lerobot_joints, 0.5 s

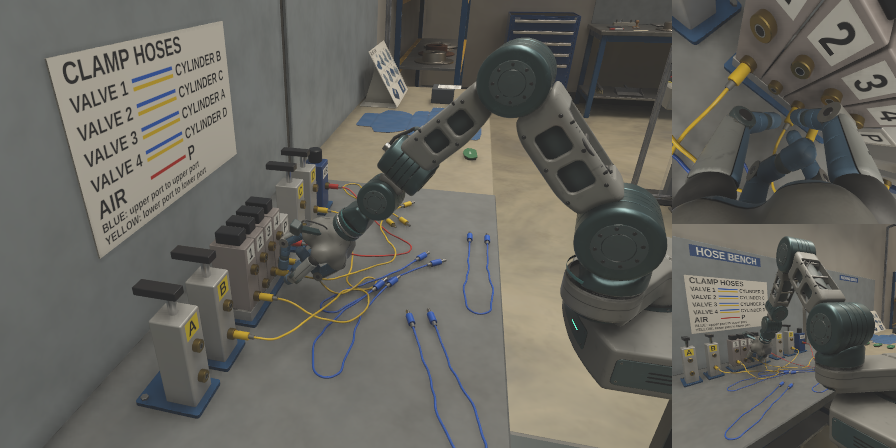R joints -51 63 33 113 -5 -7 83, 694 42 58, 66 -6 -74, -8 -100 0, 17, tips 0 -18 157, 25 0 157, 0 18 157, 23 0 99. Torso joints 576. Base. Camera 407 831 606, 22 -86 -46, -97 -24 -1
{"j1.pos": -50.6, "j2.pos": 63.0, "j3.pos": 32.6, "j4.pos": 113.1, "j5.pos": -5.0, "j6.pos": -7.3, "j7.pos": 83.5, "grip.pos": 11, "thumb_x.pos": 0.0, "thumb_y.pos": -18.1, "thumb_z.pos": 157.3, "index_x.pos": 24.8, "index_y.pos": 0.0, "index_z.pos": 157.3, "middle_x.pos": 0.0, "middle_y.pos": 17.7, "middle_z.pos": 157.1, "ring_x.pos": 23.4, "ring_y.pos": 0.0, "ring_z.pos": 98.7, "t1.pos": 575.9, "forward.pos": 0.0, "left.pos": 0.0, "turn_left.pos": 0.0}

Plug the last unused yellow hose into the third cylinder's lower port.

{"j1.pos": -44.7, "j2.pos": 66.8, "j3.pos": 17.4, "j4.pos": 118.4, "j5.pos": -10.8, "j6.pos": 9.3, "j7.pos": 60.4, "grip.pos": 11, "thumb_x.pos": 0.0, "thumb_y.pos": -18.8, "thumb_z.pos": 157.2, "index_x.pos": 24.7, "index_y.pos": 0.0, "index_z.pos": 157.4, "middle_x.pos": 0.0, "middle_y.pos": 17.9, "middle_z.pos": 157.1, "ring_x.pos": 23.4, "ring_y.pos": 0.0, "ring_z.pos": 99.0, "t1.pos": 575.8, "forward.pos": 0.1, "left.pos": 0.0, "turn_left.pos": 0.0}
